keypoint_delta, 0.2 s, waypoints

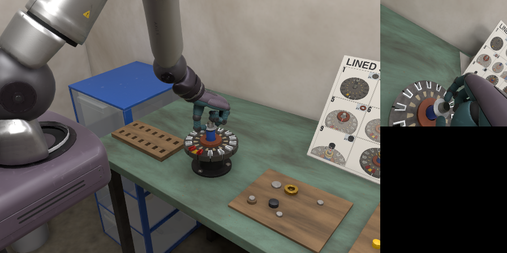R 32 470 824, 0 100 0, 88 0 47, 16, tips 17 25 107, 17 67 108, 6 45 64, -10 43 57, -22 41 52. Base. Camera 592, -3 48 87, 100 6 0

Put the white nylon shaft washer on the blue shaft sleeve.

R500506500514501506488501492t500502498i501495498m500500500r500500500l501499501
